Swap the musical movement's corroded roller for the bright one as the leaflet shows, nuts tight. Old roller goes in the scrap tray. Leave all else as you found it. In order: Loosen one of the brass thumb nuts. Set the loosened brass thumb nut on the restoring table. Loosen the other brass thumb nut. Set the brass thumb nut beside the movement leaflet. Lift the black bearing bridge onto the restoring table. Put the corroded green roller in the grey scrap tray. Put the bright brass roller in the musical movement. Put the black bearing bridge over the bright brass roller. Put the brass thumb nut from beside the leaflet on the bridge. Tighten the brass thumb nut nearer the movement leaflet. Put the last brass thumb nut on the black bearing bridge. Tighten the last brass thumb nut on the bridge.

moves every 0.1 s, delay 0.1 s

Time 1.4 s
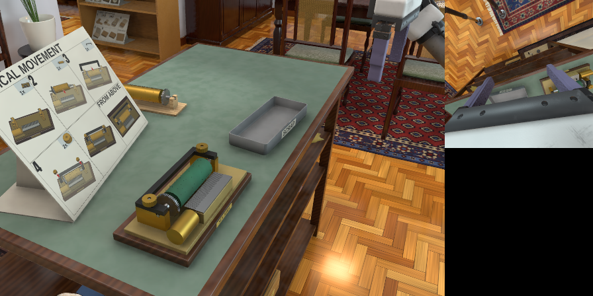C531 R577567425500600500443500418110e608553497

R500479500e500478500
R500479500e500478500
R500479500e500478500
R500479500e500479500
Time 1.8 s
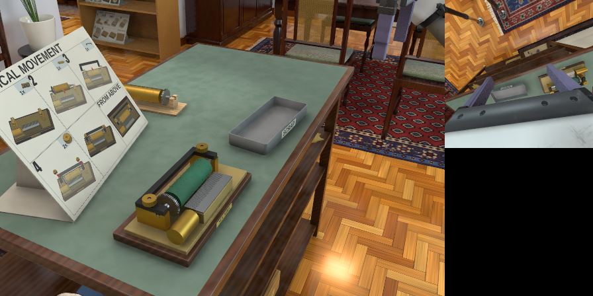C531 R577559425500600500443500418110e608544497

R500479500e500479500
R500479500e500479500
R500479500e500479500
R500479500e500479500
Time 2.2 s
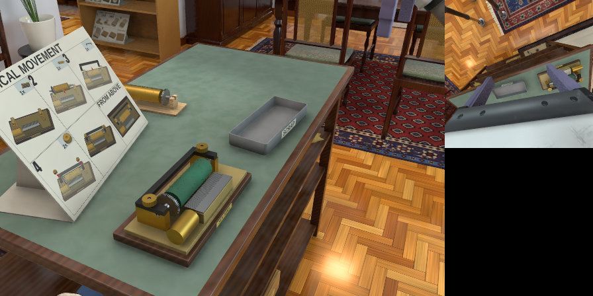C531 R577548425500600500443500418110e608534497

R500480500e500480500
R500484500e499482501
R500489500e499485503
hold
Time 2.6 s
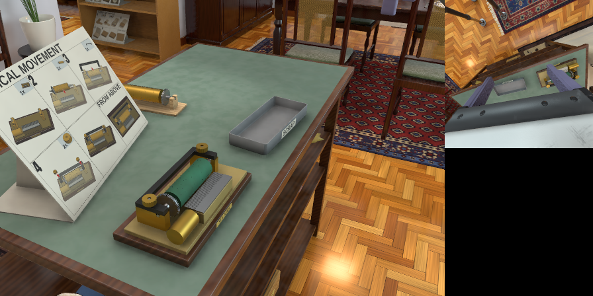C531 R577540425500600500443500418110e608526497

hold
hold
hold
hold
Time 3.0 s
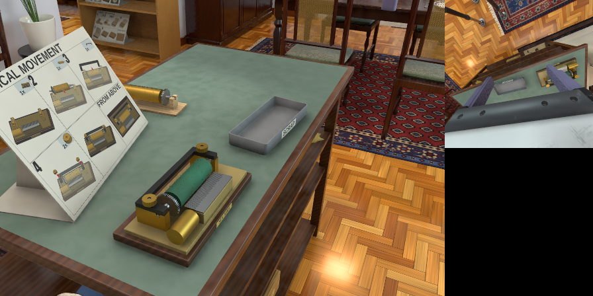C531 R577539425500600500443500418110e608524498

R500499500
B502502501
B507506502
B513513504
B519519507
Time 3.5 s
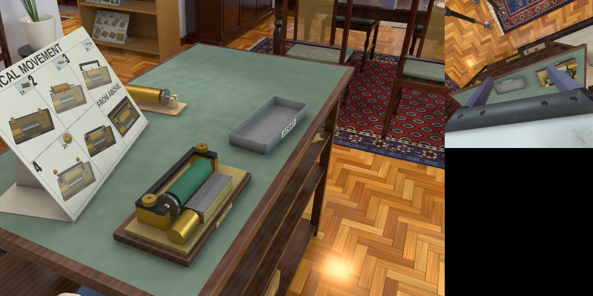C531 R576539424500600500443500418110e606524497

B525525509
B530529510
B535533511
B538537513
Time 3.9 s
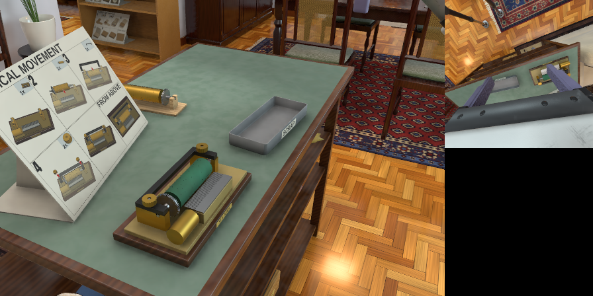C531 R562539419500600500445500416110e590524492

B540540514
B542542515
B543543515
B543543515
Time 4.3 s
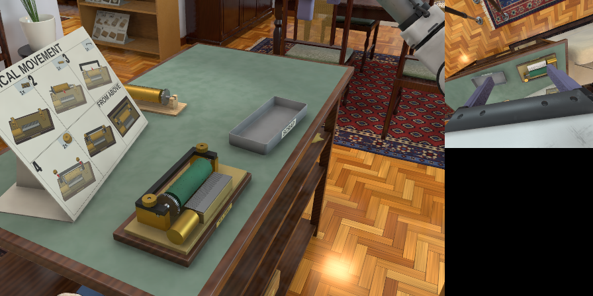C531 R538539408500600500449500414110e564524483

B542541514
B541540514
B538537513
B534534512
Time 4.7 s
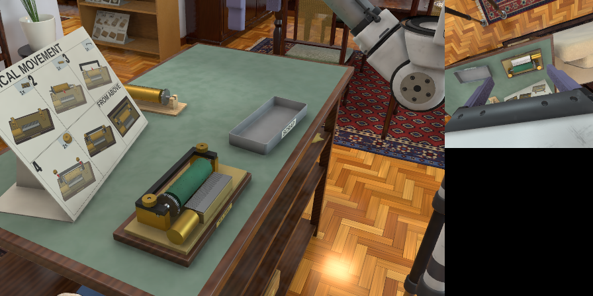C531 R513539396500600500452500412110e536524472

B530529510
B526525508
B520519507
B514514505
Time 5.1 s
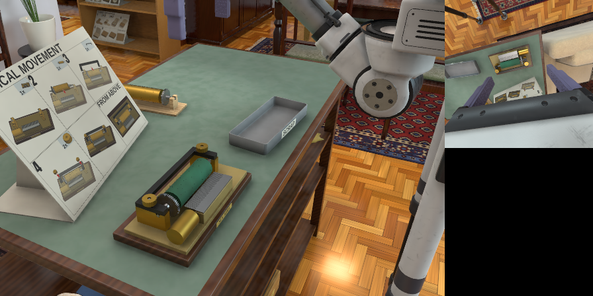C531 R496539387500600500455500411110e516524463

B507507503
hold
hold
hold
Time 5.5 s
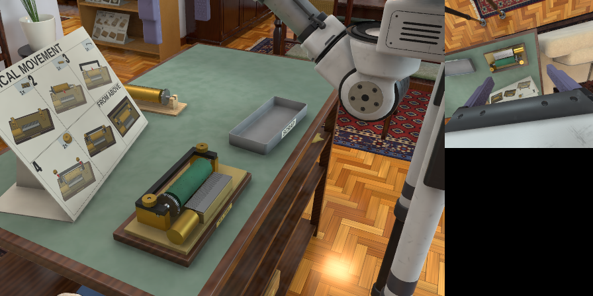C531 R491539384500600500456500410110e510524460

hold
hold
hold
R500505505500509500460
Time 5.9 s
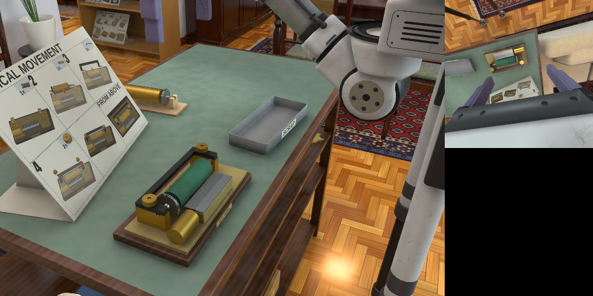C531 R491539384500600500456500410110e510524460

R499512511500519500460
R500519518500529500460
R501523522500536500500e511508527
R501526525500540500500e509513529
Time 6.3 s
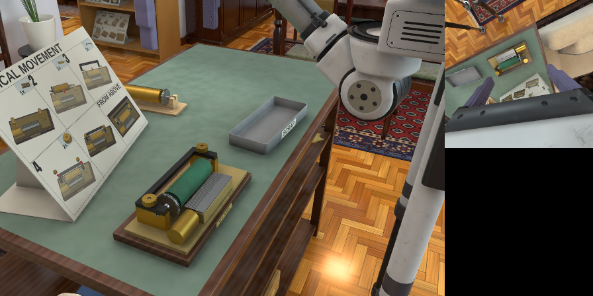C531 R491544388500600500435500424110e514524466

R500527526500542500460e509515529
R501527525500543500460e512512528
R501526524500543500470e517509527
R501526524500543500500e514512525
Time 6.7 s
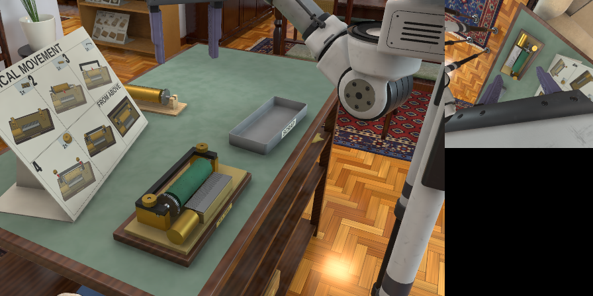C531 R492555398500600500403500476066e518529478

R500527524500543500500e518509524
R499527524500543499500e515512523
R499527525500543500500e517511522
R499527525500543500500e519511522
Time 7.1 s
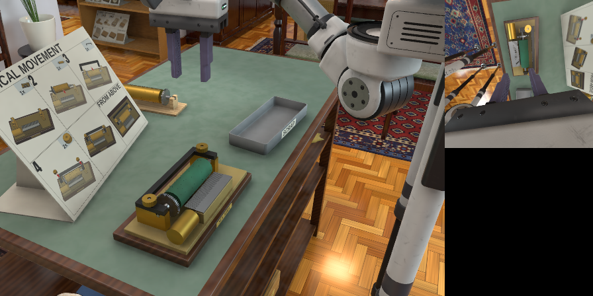C531 R492567409500600500408500539039e525534488

R500527525500543500500e518513521
R500527524500543500500e520508518
R499527524500543500500e520509517
R499528524500543500500e518512516
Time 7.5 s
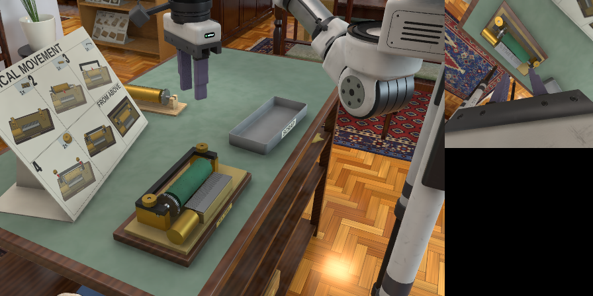C531 R491579419500600499450500586039e534538497

R500528524500543500500e521508514
R500526524500541500500e518512514
R500523522500538500500e514515513
R500519517500530500500e513508509
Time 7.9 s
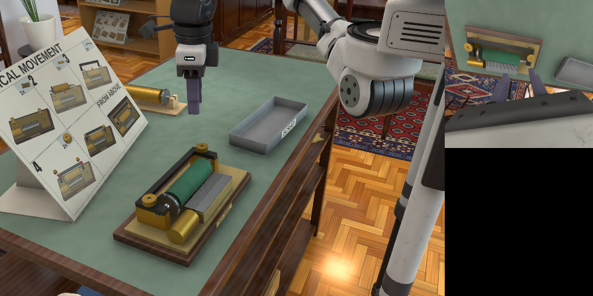C531 R491590429500600500511500599039e542543504

R500513512500521500500
R500506507500511500500
hold
hold
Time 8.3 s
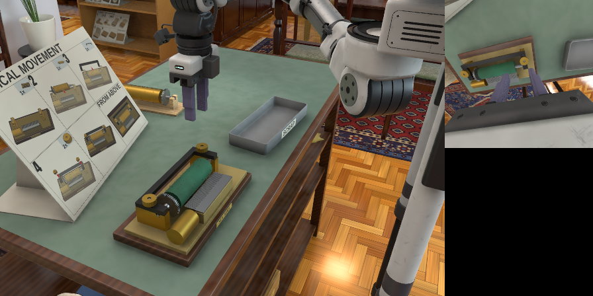C531 R491596435500600499543501590039e547545507

hold
R501504500501509500494
R501510502501519500500e499505502
R502516503500529500500e500512505
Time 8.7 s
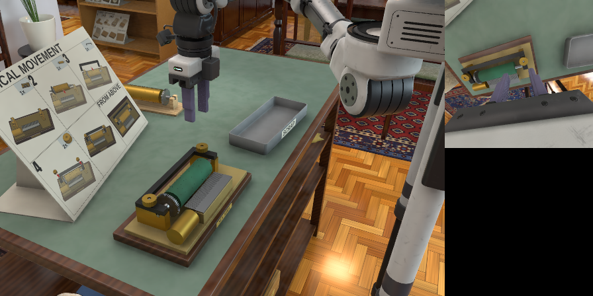C531 R491597435500600500547500588039e547544506

R502520504500537500504e504504503
R502521504500542500500e503507504
R503521503500543500500e502509504
R503522503500541500500e503503502
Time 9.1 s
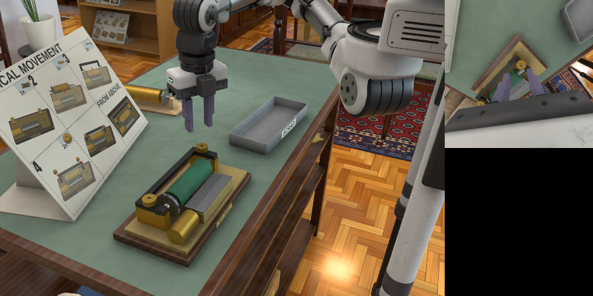C531 R492606437500600500589500546033e548548508

R502521503500538500500
R502517502500530500500
R502515502500520500500
R501513501500510500500
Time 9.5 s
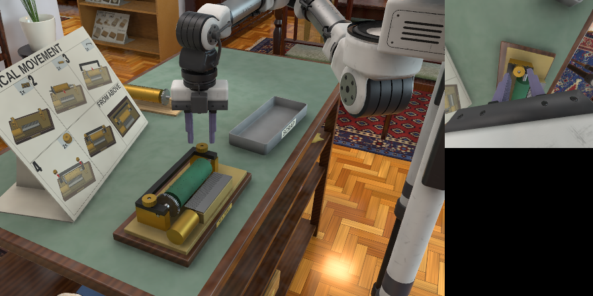C531 R492614438500600500600500498033e549547508

R500511500
R500506499
R500502500
hold
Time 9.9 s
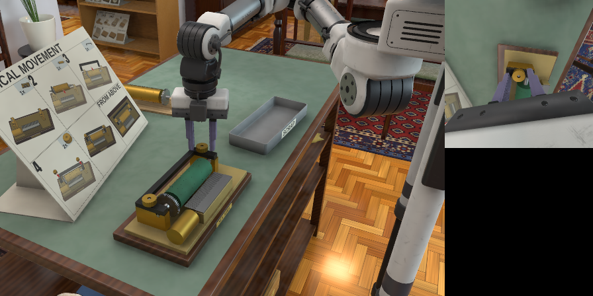C531 R493618438500600500600500493033e549548508

hold
R500500500500500500466
hold
hold
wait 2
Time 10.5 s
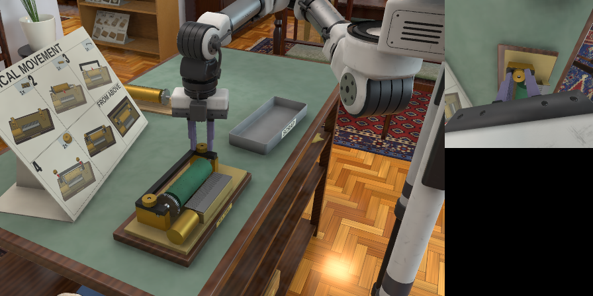C531 R493618438500600500600500493024e549548508

hold
R500500500500487500500
R500500500500464500500
R500500500500447500500e496521505
R500500500500442500500
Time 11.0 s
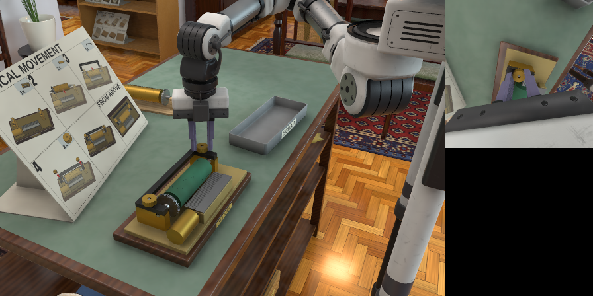C531 R493618438500600500599500517023e548550509

R500500500500441500500
R500500500500441500500
R500500500500441500500
R500500500500441500500e496520503
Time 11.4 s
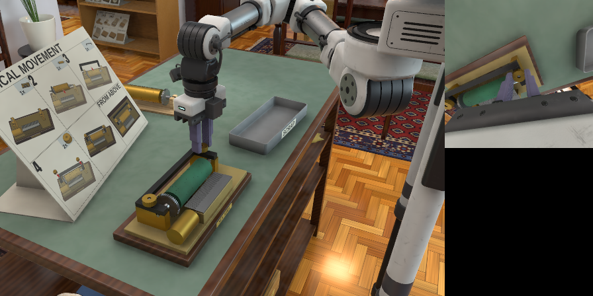C531 R493618438500600500551500586023e547559511

R500500500500441500500
R500500500500441500500
R500501500500441500500
R500500500500441499500
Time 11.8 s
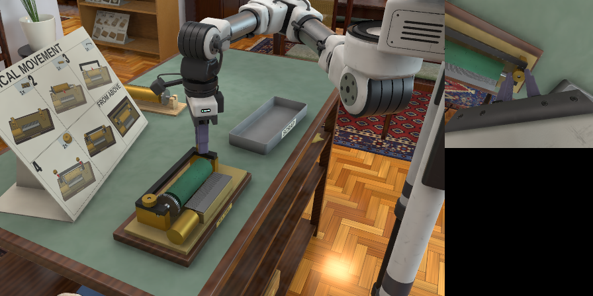C531 R493618438500600500467500594023e545566512

R500500500500441499500e496518501
R500500500500442500500
R500500500500442500500e500505501
R500500500500441500500e502492500
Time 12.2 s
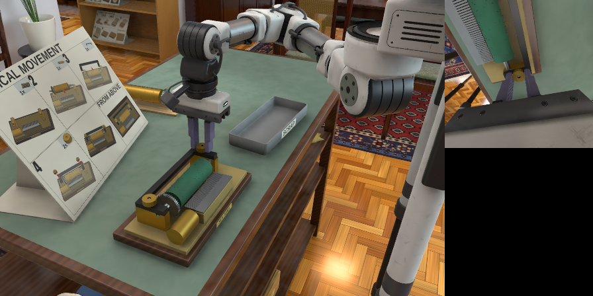C531 R494618438500600500406500535023e544573512

R500500500500441500500
R500500500500441500500
R500500500500441500500e500497499
R500500500500441499500e501492500
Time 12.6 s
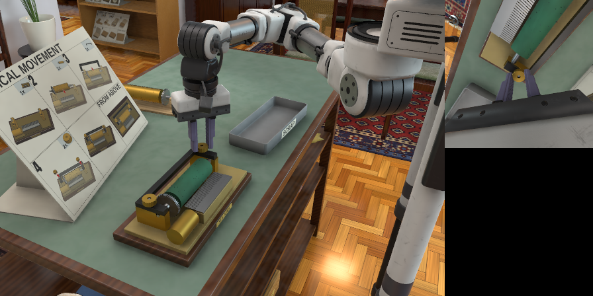C531 R494618438500600500413500451023e544573512

R500500500500441499500
R500500500500441500500
R500500500500441500500e501494500
R500500500500441500500
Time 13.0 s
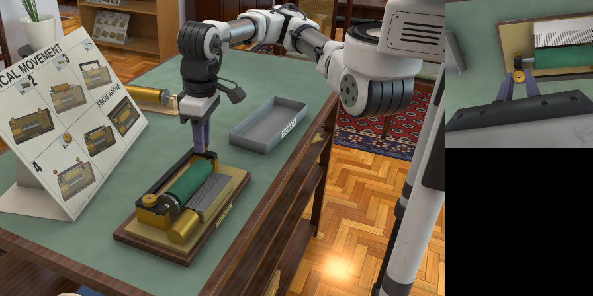C531 R493618439500600500481500402023e544573512

R500500500500454500500
R500500500500477500500
hold
hold
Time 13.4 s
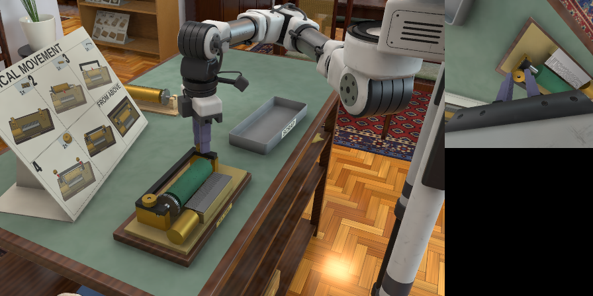C531 R493618439500600500543500410023e544573512

R500500500500500500514
R500500500500500500506
hold
hold
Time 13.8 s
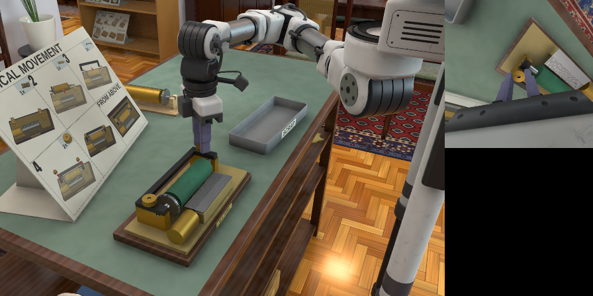C531 R493618439500600500544500410023e544573512

R500500500500504500500
R500500500500525500500
R500500500500546500500
R500500500500556500500
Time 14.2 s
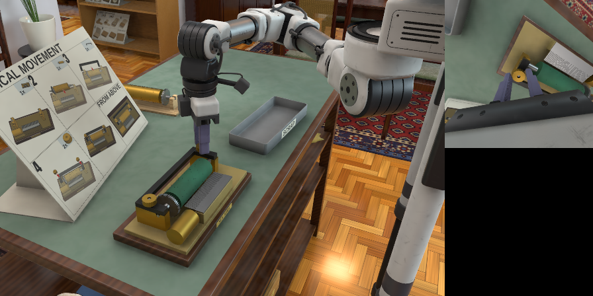C531 R493618439500600500521500402029e544572512

R500500500500559500500
R500500500500559500500
R500500500500559500500
R500500500500559500500
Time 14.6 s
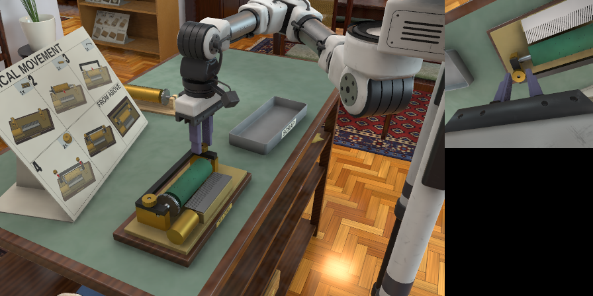C531 R493618439500600500439501421029e545565512

R500500500500559500500
R500500500500559501500
R500500500500559501500
R500500500500559500500
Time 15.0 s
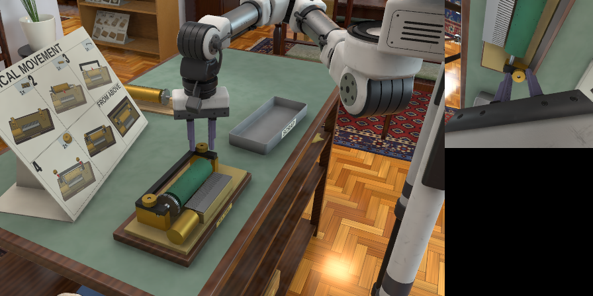C531 R494618438500600500401500485029e547558511

R500500500500558500500
R500500500500558500500
R500500500500559500500e502494499
R500499500500559501500e501499500
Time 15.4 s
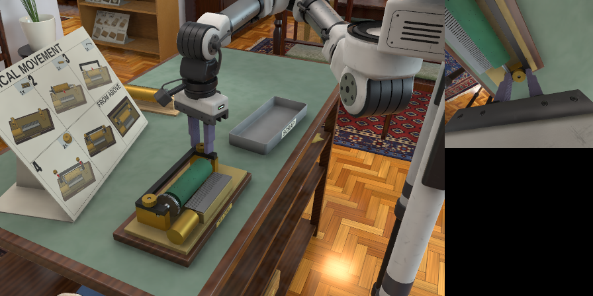C531 R493618438501600500433500574029e548549509

R499500500500559501500e500503501
R499500500500559500500e499501500
R500500499500559500500
R500500500500559500500e500500500
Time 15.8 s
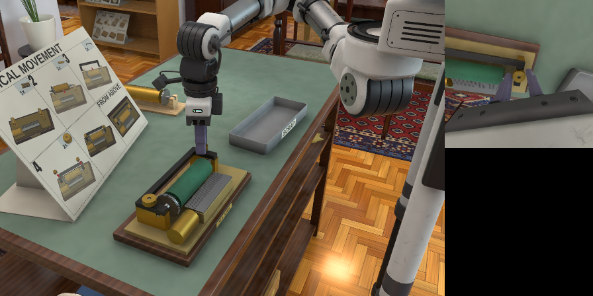C531 R493618438500600500514500599029e548550509

R500500500500558500500e500502501
R499500500500558500500e499504501
R500500500500559500500e500501500
R500500500500559500500
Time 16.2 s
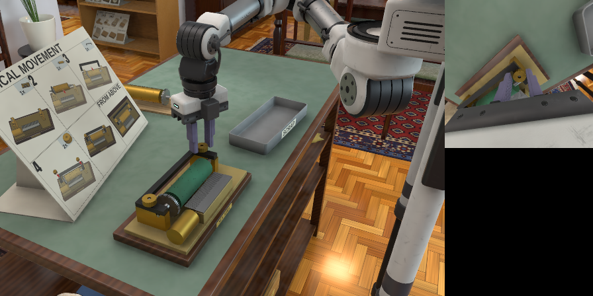C531 R492618438500600500584500554029e548549509

R500500500500555500500e502484494
R500500500500535500500
R500500500500513500500
hold
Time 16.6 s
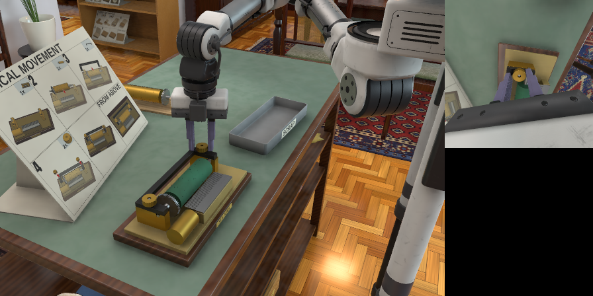C531 R492618438500600500600500493029e549545507

hold
R500500500500499500470
hold
R500500500500500500500
hold
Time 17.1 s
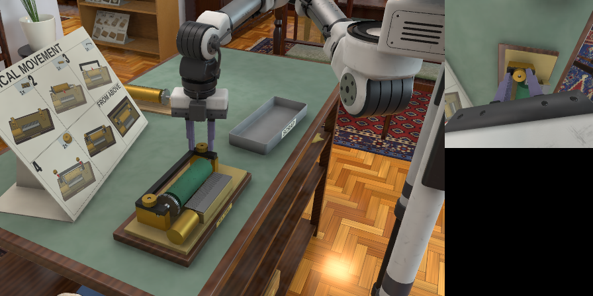C531 R492618438500600500600500493026e549545507

R499500500500496500500
R499500500500476500500
R499500500500454500500
R500500500500443500500
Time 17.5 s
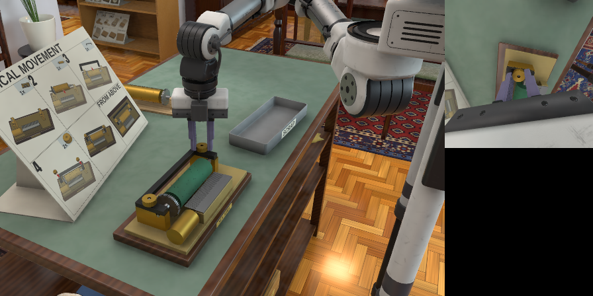C531 R493618438500600500600500507023e549546508

R500500500500441500500e496524507
R500500500500440500500
R499500500500441500500
R499500500500441500500
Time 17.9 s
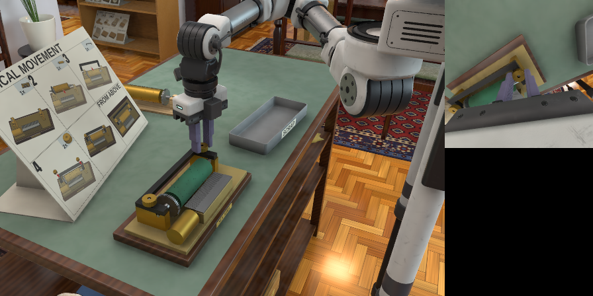C531 R493618438500600500569500573023e547555510

R499500500500441500500
R499500500500441500500
R499500499499441500500
R499500499499441500500
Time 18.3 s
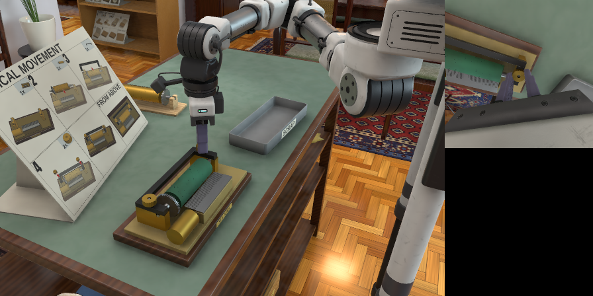C531 R493618438500600500488500599023e546562511

R499500499499441500500e496519501
R499500499499441500500
R499500499499441500500
R499500499499441500500
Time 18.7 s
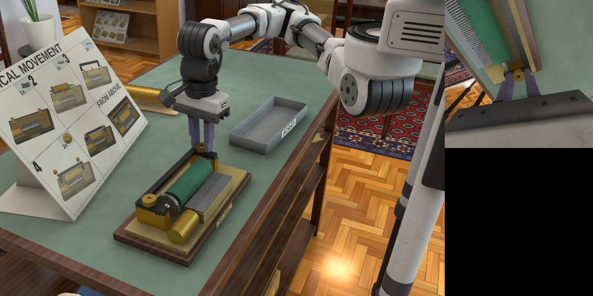C531 R494618438500600500411500545023e544569512

R499500499500442500500e499502500
R499500499500442500500e500496500
R500500499500441500500
R500501499500441499500
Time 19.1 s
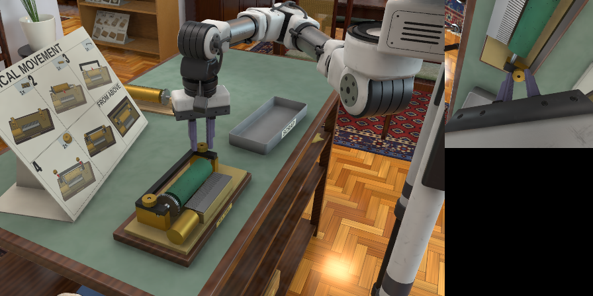C531 R494618439500600500404500471023e544571512

R500501499500441499500e500496500
R499501499500441499500e501493501
R500501499500441500500
R500501499500441500500
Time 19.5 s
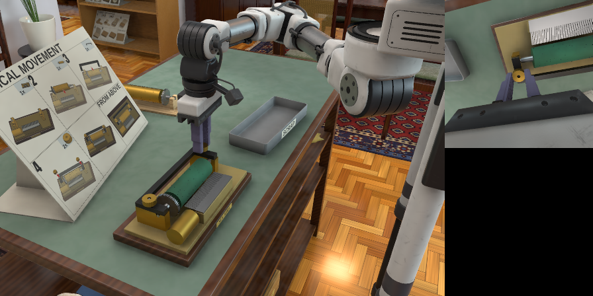C531 R493618439500600501471501404023e544571512

R500501499500445500500
R500501499500465500500
R500501499500487500500
hold
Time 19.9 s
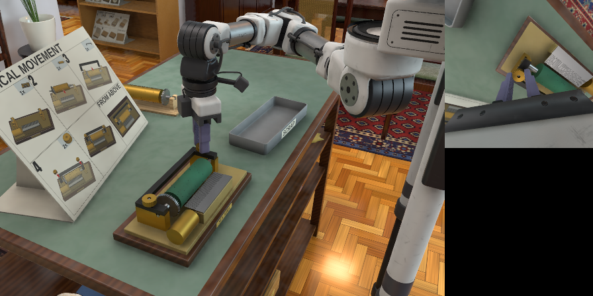C531 R493618439500600501542501409023e543575512

hold
R500501500500500500515
R500501500500500500506
hold
hold
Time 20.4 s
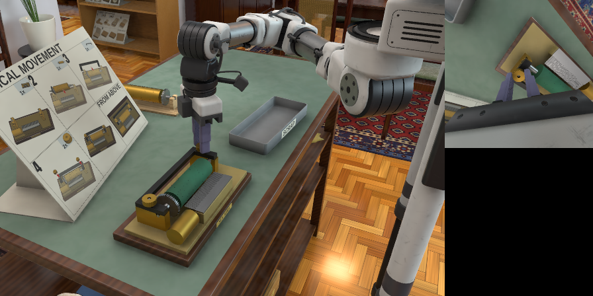C531 R493618439500600501544501410023e543575512

hold
hold
R500500500500513500500
R500500500500536500500
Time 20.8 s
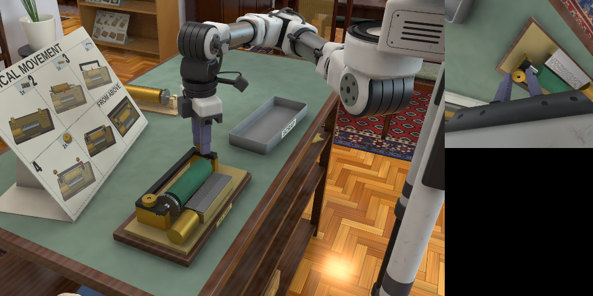C531 R493618439500600501544501410029e543576512

R500499500500553500500
R500499500500559500500
R500500500500559500500
R500501500500559500500
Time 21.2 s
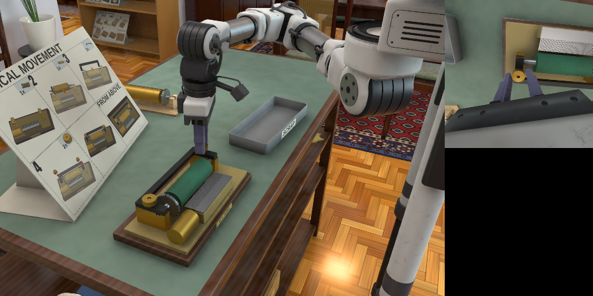C531 R493618439500600501478501402029e544571512

R500500500500559500500
R500500500499559501500
R500500501500558501500
R500501500500558500500
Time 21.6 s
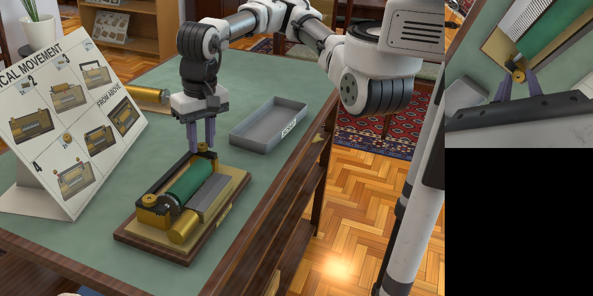C531 R493618438501600501417501445029e545564512

R500500500500559500500
R500500500500559500500
R500500500500559500500
R500500500500559500500
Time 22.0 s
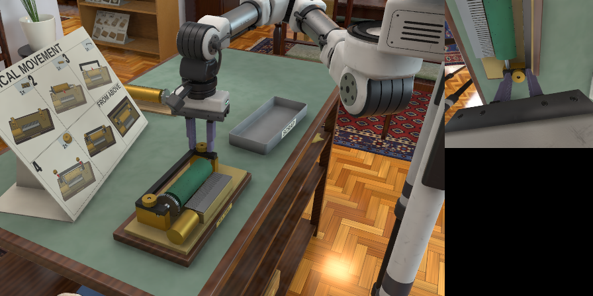C531 R493618438500600500408500538029e547556510

R500500500500559501500
R500500500500559501500e504485496
R500500500500558500500e501501501
R500500500500558500500e500501500
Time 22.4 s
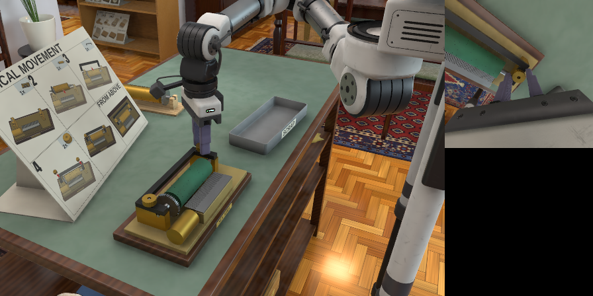C531 R493619438500600500470500596029e548549509

R500500500500559500500e500500500
R500499500500559500500e500500500
R500500500500559500500e501498500
R500500500500559500500e500503501
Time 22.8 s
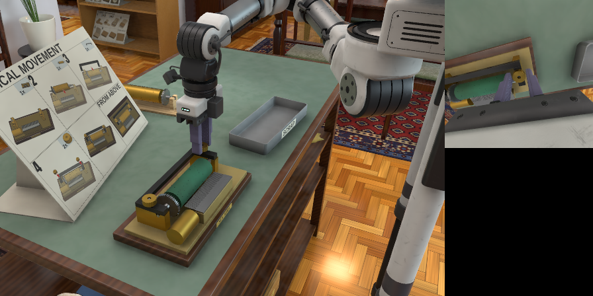C531 R493618438500600500554500584029e548549509

R500500500500559500500e500498499
R500500500500559500500
R500500500501546500500
R501500500500522500500
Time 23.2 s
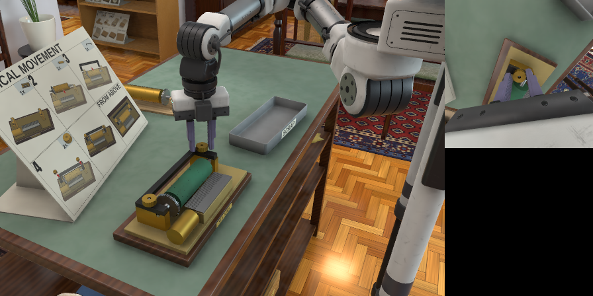C531 R492618438500600500599500513029e549547508

R500500500500506500500
hold
hold
R500500500500499500470
